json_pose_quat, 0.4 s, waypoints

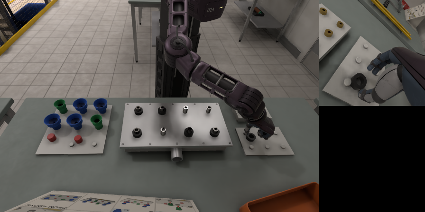R 593 -173 50, -1 1 -100, 59 81 0, 39, tips 12 13 105, 20 65 106, 6 66 105, -8 34 55, -18 33 50. Base. Camera 706 -670 583, -56 38 -74, 53 85 3
{"arm": {"position": [0.593, -0.173, 0.050], "rotation": [0.003, -0.310, -0.951, -0.001], "gripper": 0.039, "thumb": [0.012, 0.013, 0.105], "index": [0.020, 0.065, 0.106], "middle": [0.006, 0.066, 0.105], "ring": [-0.008, 0.034, 0.055], "little": [-0.018, 0.033, 0.050]}, "base": [0.000, 0.000, 0.000]}

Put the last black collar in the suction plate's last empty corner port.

{"arm": {"position": [0.591, -0.167, 0.022], "rotation": [0.001, -0.304, -0.953, -0.004], "gripper": 0.040, "index": [0.019, 0.066, 0.106], "middle": [0.005, 0.066, 0.105], "ring": [-0.008, 0.034, 0.054], "little": [-0.018, 0.033, 0.049]}}
